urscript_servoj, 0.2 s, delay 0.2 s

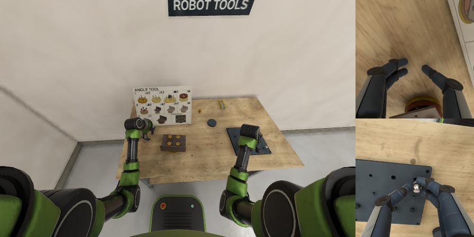R joints 22 2 115 -31 -90 -135, 443 -431 53, 0 0 -100, -25 97 0, 4, tips 0 -10 146, 12 11 147, -12 10 146. L joints 3 5 107 22 -79 147, 544 202 33, 0 0 -100, 84 -54 0, 28, tips 0 23 146, 12 -22 147, -12 -22 146. Torso joints 607. Base. Head 0 52. Camera 109 0 786, 62 0 -79, 0 -100 0
servoj([0.3905, 0.0291, 2.0145, -0.5390, -1.5716, -2.3494]) # right
rq_move(247) # right
set_thumb([0.000, -0.010, 0.146]) # right
set_index([0.012, 0.011, 0.147]) # right
set_middle([-0.012, 0.010, 0.146]) # right
servoj([0.0481, 0.0952, 1.8742, 0.3861, -1.3829, 2.5723]) # left
rq_move(198) # left
set_thumb([0.000, 0.023, 0.146]) # left
set_index([0.012, -0.022, 0.147]) # left
set_middle([-0.012, -0.022, 0.146]) # left
set_torso([0.607])
set_base([0.000, 0.000, 0.0000])
set_head([0.0008, 0.9009])

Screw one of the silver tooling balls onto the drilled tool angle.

servoj([0.3911, 0.0315, 2.0186, -0.5388, -1.5770, -2.3540]) # right
rq_move(255) # right
set_thumb([0.000, -0.008, 0.145]) # right
set_index([0.012, 0.008, 0.146]) # right
set_middle([-0.012, 0.009, 0.146]) # right
rq_move(199) # left
set_index([0.012, -0.023, 0.147]) # left
set_head([-0.0006, 0.9005])
